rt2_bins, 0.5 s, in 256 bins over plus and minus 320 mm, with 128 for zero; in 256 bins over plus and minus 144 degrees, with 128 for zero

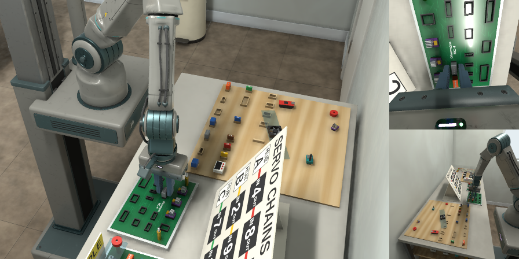R 353 -286 892, 0 0 -100, -100 6 0, 18. Base. Camera 653 -1046 1835, -21 71 -67, 96 28 0

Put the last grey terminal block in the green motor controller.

0 131 147 145 128 128 128 195 128 128 128
